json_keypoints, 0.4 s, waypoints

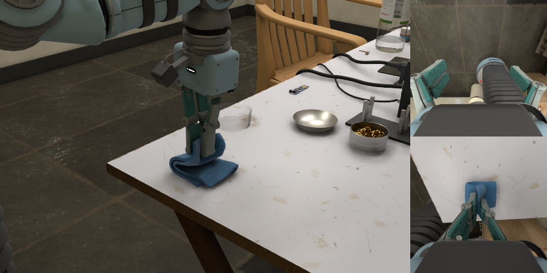R 383 -416 50, 1 4 -100, -11 -99 -4, 6. L 552 212 261, 0 0 -100, 0 -100 0, 120. Camera -106 -857 395, 66 59 -45, 67 -74 0
{"right": {"points": [381.6, -420.5, 170.1, 384.2, -403.1, 50.6, 381.3, -429.3, 49.7]}, "left": {"points": [552.2, 211.8, 380.6, 552.0, 141.9, 260.6, 552.1, 281.9, 260.7]}}

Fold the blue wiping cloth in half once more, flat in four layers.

{"right": {"points": [389.5, -351.4, 177.2, 389.1, -362.6, 57.1, 387.4, -385.9, 61.7]}, "left": {"points": [552.0, 211.9, 380.8, 551.9, 142.0, 260.8, 552.0, 282.0, 260.8]}}
